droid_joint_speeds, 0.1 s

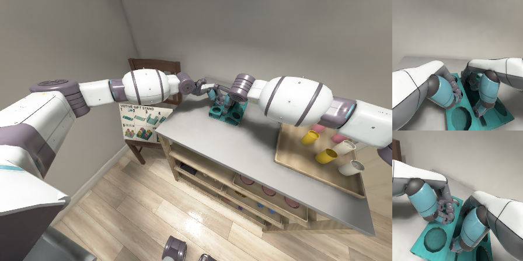R joints 107 24 -95 95 -137 68 -91, 801 78 862, 1 17 -99, 100 -7 -1, 50, tips 20 10 153, 21 107 154, 9 54 92. L joints 92 52 -79 97 77 -28 52, 803 115 875, -5 -67 -74, -100 8 0, 0, tips 21 -51 151, 25 -66 154, 9 -54 88. Torso joints 429. Base. Head 22 52. Camera 207 28 1376, 57 23 -79, 38 -93 0

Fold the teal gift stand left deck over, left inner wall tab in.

[-0.01, -0.02, 0.00, -0.02, -0.01, 0.00, 0.00, 0.57, 0.000, 0.000, 0.000, 0.000, 0.000, 0.000, 0.000, 0.000, 0.000, 0.00, -0.01, 0.00, 0.00, -0.02, 0.00, 0.02, 1.00, 0.000, 0.000, 0.000, 0.000, 0.000, 0.000, 0.000, 0.000, 0.000, 0.000, 0.000, 0.000, 0.00, 0.00, 0.00]
